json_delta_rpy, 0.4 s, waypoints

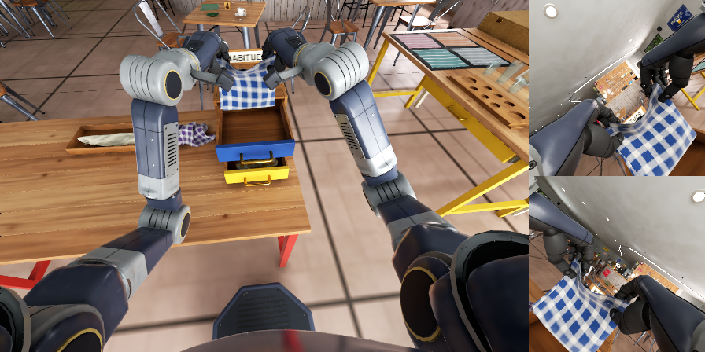R 624 -73 415, 62 22 -76, 71 26 65, 0, tips 16 44 122, 22 59 125, 5 58 126, -13 52 122, -27 54 109. L 626 46 414, 61 -23 -76, -71 26 -65, 1, tips 16 -44 122, 21 -59 125, 4 -60 124, -13 -56 121, -28 -58 109. Base. Head -6 54. Camera 106 -7 662, 58 -6 -81, -10 -100 0

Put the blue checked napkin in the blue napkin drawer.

{"right": {"position": {"x": 36.6, "y": -9.7, "z": -5.1}, "rotation": {"roll": -0.8, "pitch": 2.2, "yaw": 0.0}, "thumb": {"thumb_x": 2.2, "thumb_y": 21.9, "thumb_z": -11.1}, "index": {"index_x": -2.0, "index_y": -17.0, "index_z": -6.0}, "middle": {"middle_x": 0.2, "middle_y": -10.7, "middle_z": -5.0}, "ring": {"ring_x": 0.0, "ring_y": -0.1, "ring_z": 0.0}, "little": {"little_x": -0.1, "little_y": 0.7, "little_z": 0.0}}, "left": {"position": {"x": 35.4, "y": -11.1, "z": -4.4}, "rotation": {"roll": 0.9, "pitch": 1.9, "yaw": 0.0}, "grip": 0.00, "thumb": {"thumb_x": 0.3, "thumb_y": -6.5, "thumb_z": -2.7}, "index": {"index_x": -0.4, "index_y": 6.2, "index_z": -2.0}, "middle": {"middle_x": 0.2, "middle_y": 1.3, "middle_z": -0.7}, "ring": {"ring_x": 0.0, "ring_y": -0.6, "ring_z": 0.0}, "little": {"little_x": 0.1, "little_y": 0.0, "little_z": 0.0}}, "base": {"forward": -0.1, "left": 0.2, "turn_left": 0.0}}
